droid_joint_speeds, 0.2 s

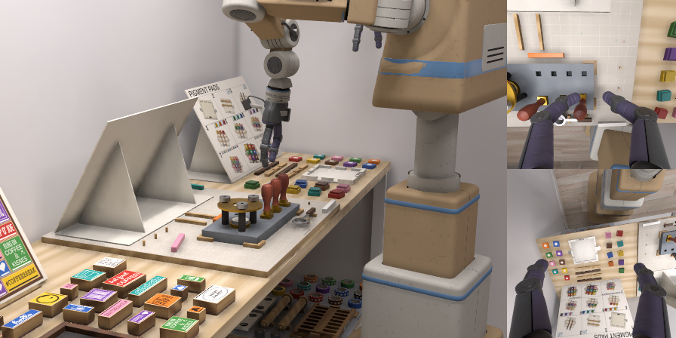R joints 132 30 -93 124 -83 39 96, 287 -196 401, 0 0 -100, 0 100 0, 126, tips 0 -74 146, 0 74 147. L joints 97 27 -118 118 -65 -14 -78, 345 215 144, 13 1 -99, 24 -97 2, 33, tips 0 25 145, 0 -25 146. Torso joints 602. Base. Camera -598 1701 540, 54 -81 -23, -83 -56 1

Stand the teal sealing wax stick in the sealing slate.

[0.00, 0.00, 0.00, 0.00, 0.00, 0.00, 0.00, 0.00, 0.000, 0.000, 0.000, 0.000, 0.000, 0.000, -0.26, -0.14, 0.17, -0.45, -0.04, -0.35, 1.62, 0.74, 0.000, 0.000, 0.000, 0.000, 0.000, 0.000, 0.000, 0.000, 0.000, 0.00]
